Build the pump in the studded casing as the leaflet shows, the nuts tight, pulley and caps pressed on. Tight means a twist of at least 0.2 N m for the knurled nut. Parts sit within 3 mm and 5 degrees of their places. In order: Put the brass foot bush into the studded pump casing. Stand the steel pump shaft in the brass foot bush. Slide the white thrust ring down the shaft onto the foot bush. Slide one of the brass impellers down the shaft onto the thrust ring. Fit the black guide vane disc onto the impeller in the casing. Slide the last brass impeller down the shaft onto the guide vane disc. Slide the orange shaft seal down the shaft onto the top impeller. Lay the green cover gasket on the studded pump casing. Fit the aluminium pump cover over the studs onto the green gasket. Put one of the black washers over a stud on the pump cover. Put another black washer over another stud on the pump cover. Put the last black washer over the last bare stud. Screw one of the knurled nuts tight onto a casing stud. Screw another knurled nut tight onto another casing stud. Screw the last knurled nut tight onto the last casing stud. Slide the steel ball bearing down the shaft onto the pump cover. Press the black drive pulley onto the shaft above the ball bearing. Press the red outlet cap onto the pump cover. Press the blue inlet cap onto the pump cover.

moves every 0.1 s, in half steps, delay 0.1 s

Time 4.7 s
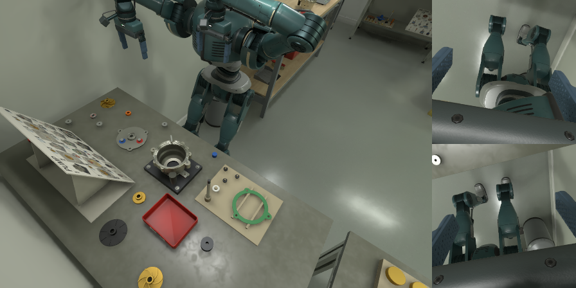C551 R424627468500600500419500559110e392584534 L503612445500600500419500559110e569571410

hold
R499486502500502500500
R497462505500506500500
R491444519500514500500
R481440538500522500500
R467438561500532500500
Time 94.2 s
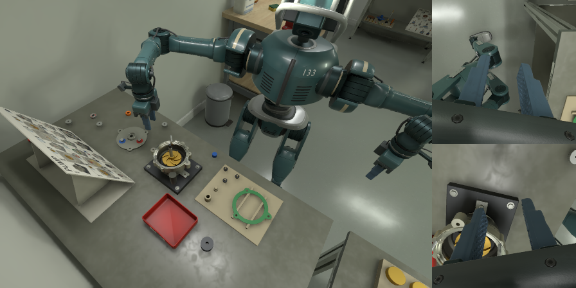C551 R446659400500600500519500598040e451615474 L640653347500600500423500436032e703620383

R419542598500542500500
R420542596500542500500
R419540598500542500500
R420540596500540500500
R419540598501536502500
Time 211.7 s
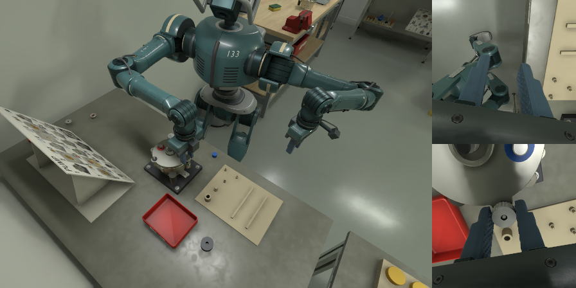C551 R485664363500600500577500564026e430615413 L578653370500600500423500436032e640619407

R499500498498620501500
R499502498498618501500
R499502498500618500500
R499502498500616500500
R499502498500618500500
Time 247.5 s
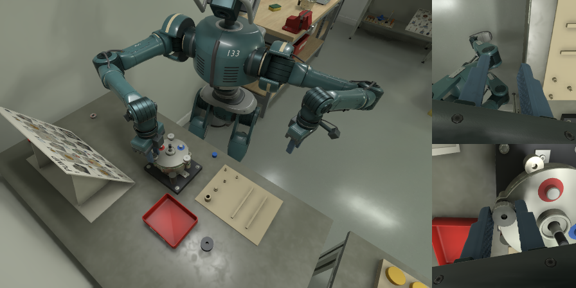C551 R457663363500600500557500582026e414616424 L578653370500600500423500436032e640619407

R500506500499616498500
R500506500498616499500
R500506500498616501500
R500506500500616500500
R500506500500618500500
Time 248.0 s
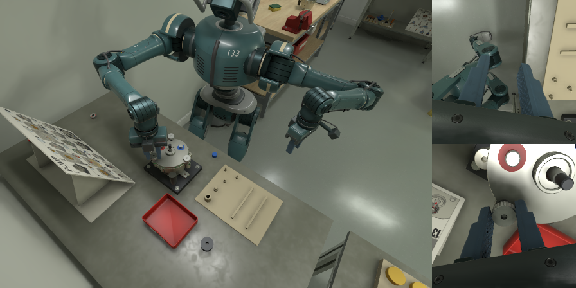C551 R457663363500600499600500502026e414617424 L578653370500600500423500436032e640619407

R500506500500618500500
R500506500499618498500
R499506498499618498500
R499506498499616498500
R499506498500618500500
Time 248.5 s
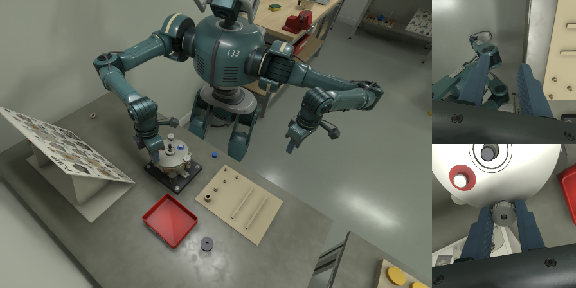C551 R457663363500600500543500410026e414618424 L578653370500600500423500436032e640619407

R500506500500618500500
R500506500499620498500
R500506500499610498510
R500506500500572500508
R500506500
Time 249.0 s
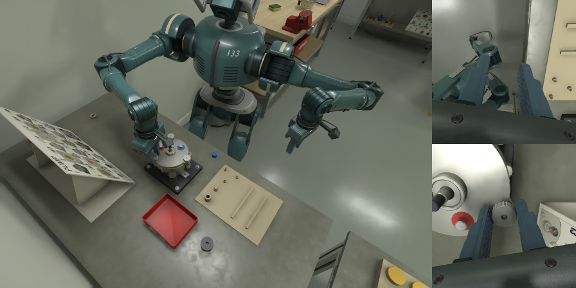C551 R457664363500600500453500411035e414619424 L578653370500600500423500436032e640619407

hold
hold
hold
R500500500500454500500
R500500500500406500500
R500500500500384500500
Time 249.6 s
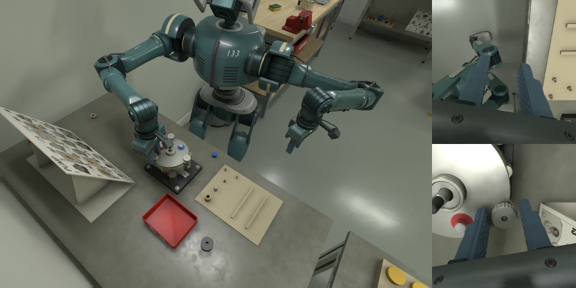C551 R457664363499600500472500404034e414619424 L578653370500600500423500436032e640619407

R500500500500384500500
R500500500500384500500
R498500501500382500500
R498500501501382502500
R500500500501384502500
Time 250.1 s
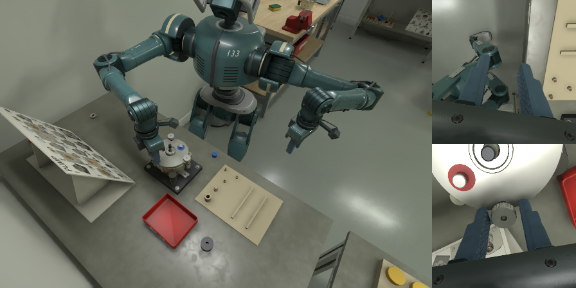C551 R457664363500600500570500428034e414618424 L578653370500600500423500436032e640619407

R502500499500382500500
R499500498500382500500
R498500499500384500500
R500500500500384500500
R500500500501382502500
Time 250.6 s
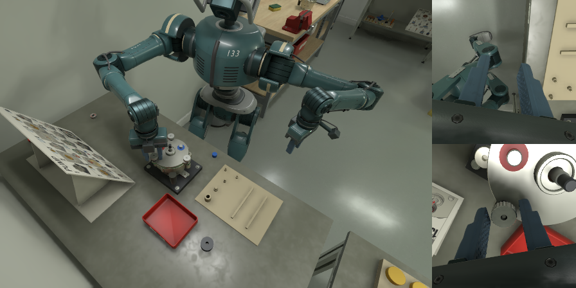C551 R457664363500600500593500536034e414617424 L578653370500600500423500436032e640619407

R500500500501382502500
R500500500500382500500
R500500500500382500500
R500500500500382500500
R500500500501382502500
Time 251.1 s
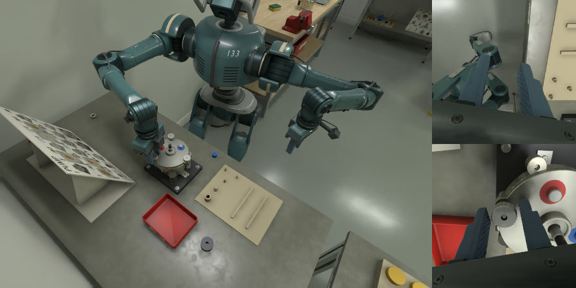C551 R457664363500600499515501599034e414616424 L578653370500600500423500436032e640619407

R500500500501382502500
R500500500502384501500
R500500500502384499500
R500500500500382500500
R500500500500384500500
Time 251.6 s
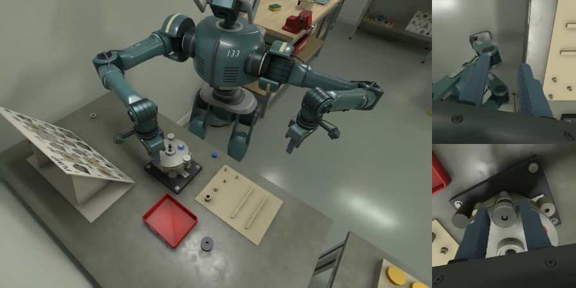C551 R457664363500600500427500569034e414616424 L578653370500600500423500436032e640619407

R500500500501384502500
R500500500501384502500
R500500500500392500466
R498500501500430500500
R498500501500472500500
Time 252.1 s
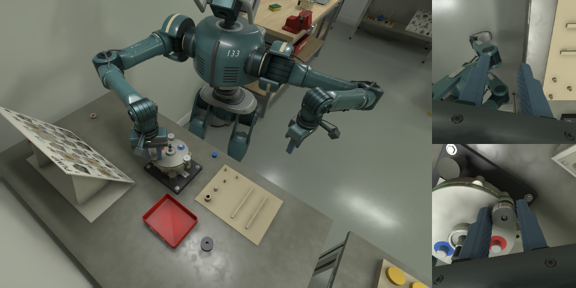C551 R457664363500600500403500476026e414615424 L578653370500600500423500436032e640619407

R500500500
hold
hold
R500500500500548500500
R500500500500596500500
R500500500500616500500
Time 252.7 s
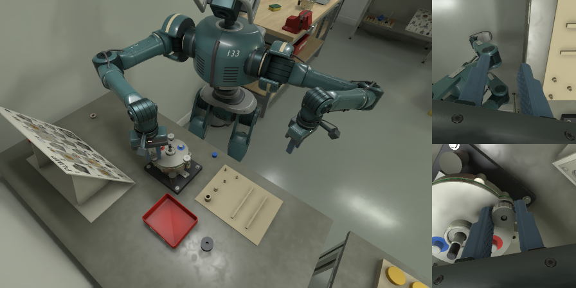C551 R457664363500600500400500493025e414616424 L578653370500600500423500436032e640619407

R500500500500616500500
R500500500499616498500
R500500500499618498500
R500500500499616498500
R500500500499616498500
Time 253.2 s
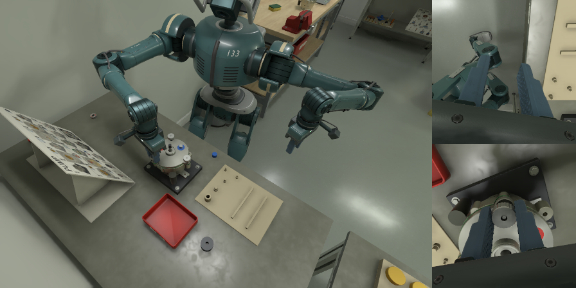C551 R457664363500600500436500577025e414616424 L578653370500600500423500436032e640619407

R500500500498618499500
R500500500498618501500
R500500500498616501500
R500500500498618499500
R500500500498616501500
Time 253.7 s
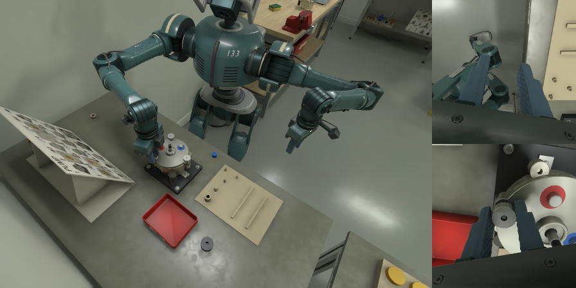C551 R457664363500600500536500593025e414617424 L578653370500600500423500436032e640619407

R500500500498618501500
R499500498498618501500
R499500498498616501500
R499500498498616501500
R499500498498618501500
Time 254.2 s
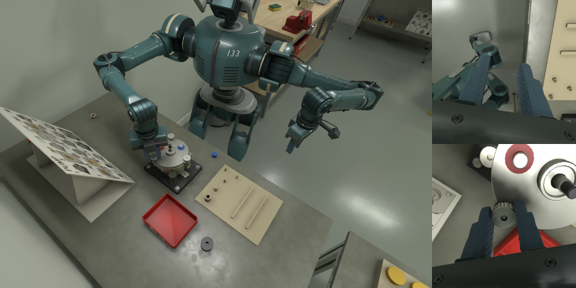C551 R457664363500600500600500504025e414618424 L578653370500600500423500436032e640619407

R499500498498618501500
R499502498498618501500
R499502498498618501500
R499502498498618501500
R499502498498618501500e500500500
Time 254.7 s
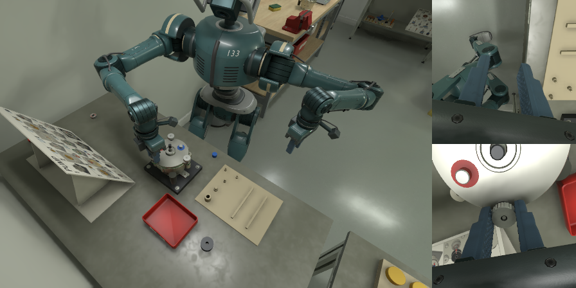C551 R457664363500600500561500421025e414619424 L578653370500600500423500436032e640619407

R499502498498618501500
R500502500498618501500
R500502500498612501510
R500502500498570501509
hold
